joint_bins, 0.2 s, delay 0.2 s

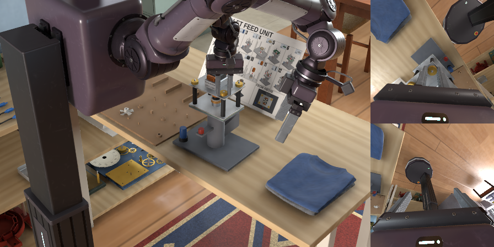R joints -1 135 -16 114 -77 52 153, 270 -439 1209, -36 17 -92, -73 -67 16, 110. L joints 108 0 -129 84 -53 22 48, 491 -8 1025, 0 0 -100, -80 60 0, 23. Torso joints 874. Base. Camera -554 -1133 1914, 52 66 -55, 78 -63 -1

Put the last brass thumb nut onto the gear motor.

128 128 128 128 128 127 128 255 126 127 130 125 124 127 47 23 129 128 128 128
